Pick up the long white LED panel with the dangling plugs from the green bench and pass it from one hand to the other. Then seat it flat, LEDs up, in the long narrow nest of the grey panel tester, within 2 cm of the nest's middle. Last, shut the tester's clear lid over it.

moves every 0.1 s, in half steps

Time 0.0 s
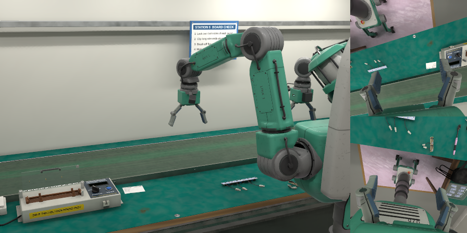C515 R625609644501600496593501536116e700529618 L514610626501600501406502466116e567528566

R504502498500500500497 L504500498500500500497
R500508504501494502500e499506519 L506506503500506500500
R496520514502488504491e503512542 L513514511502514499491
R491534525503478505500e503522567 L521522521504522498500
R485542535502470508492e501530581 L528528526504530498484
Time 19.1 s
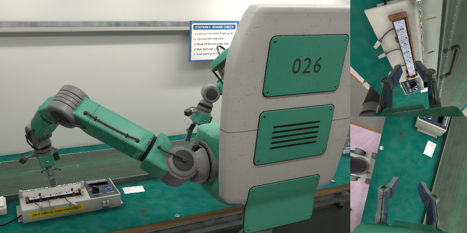C515 R518638662469595492453492588046e619563665 L385664616513598517459490591033e425573545

L495420528478500510490
L482448557476500511500
L471480577477500508500
L469506582483500506500
L472518570489500505500
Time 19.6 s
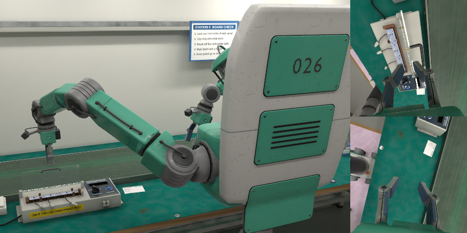C515 R518638662469595492453492588046e619563665 L379652631505600498459504591023e432575570

L479516551494500505500
L489510529497500503503
L499504512499500503503
L502502499501500502503
L503500497501500502503
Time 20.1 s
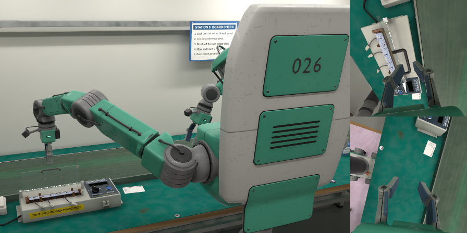C515 R518638662469595492453492588046e619563665 L375654639503600494459507591023e433585581

L503500497500500500503
L504500498500500500495
hold
hold
L503498497500500500505
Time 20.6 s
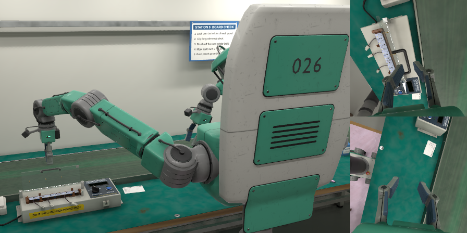C515 R518638662469595492453492588046e619563665 L375654639503600494459507591021e433585581

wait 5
L505500498
hold
hold
hold
L505518496
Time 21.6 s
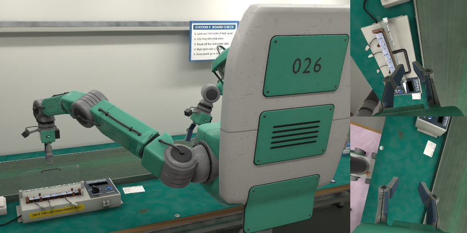C515 R518638662469595492453492588046e619563665 L375654639504600494459507591021e433585581

L506536493
L506542493
L504536494501500502500
L505522496
hold
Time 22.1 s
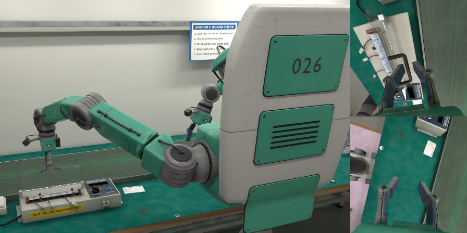C515 R518638662469595492453492588046e619563665 L375663638503600494459507591021e432587581

hold
L504498498500500500487
hold
hold
hold
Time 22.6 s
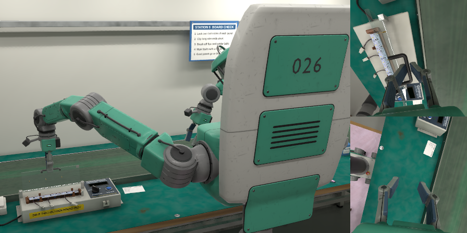C515 R518638662469595492453492588046e619563665 L376663638503600494459507591007e432587581

hold
hold
L504496498
L507492490503498503500
L511488480509498505500
L517484466514500507500
